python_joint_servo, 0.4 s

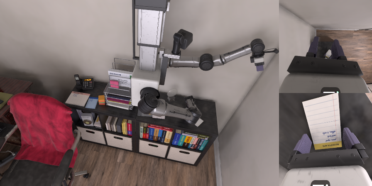R joints 63 -11 -116 70 48 -83 -43, 432 108 773, 37 -28 -89, -61 -79 -1, 94. L joints 92 -2 -3 38 6 -100 -5, 767 189 1338, 49 -8 -87, -18 -98 -1, 40. Torso joints 401. Base. Camera 104 -916 2090, -12 67 -73, 98 19 1
right.servo_j([1.094, -0.200, -2.027, 1.228, 0.846, -1.444, -0.749])
right.gripper.move(0.094)
left.servo_j([1.605, -0.033, -0.045, 0.665, 0.108, -1.750, -0.087])
left.gripper.move(0.040)
torso.move(0.401)
base.move(0.000, 0.000, 0.000)

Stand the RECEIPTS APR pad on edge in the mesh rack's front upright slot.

right.servo_j([1.079, -0.207, -2.033, 1.200, 0.842, -1.428, -0.762])
right.gripper.move(0.054)
